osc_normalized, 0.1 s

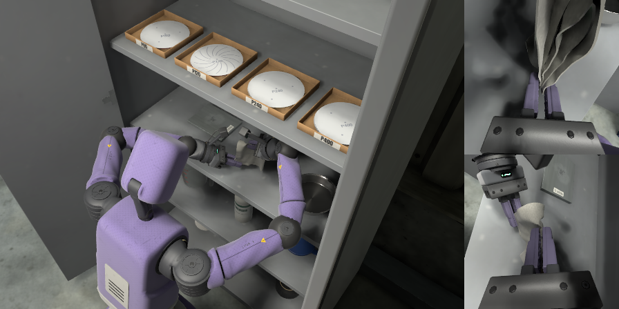R 511 -14 139, 20 79 -58, 79 22 57, 3. L 499 32 36, 57 -69 -44, -77 -64 0, 8. Camera -225 -531 1110, 51 42 -75, 63 -78 0

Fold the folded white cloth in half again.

[0.000, 0.000, 0.000, 0.000, 0.000, 0.000, 0.85, 0.001, -0.002, 0.009, 0.000, 0.000, 0.000, 0.74]
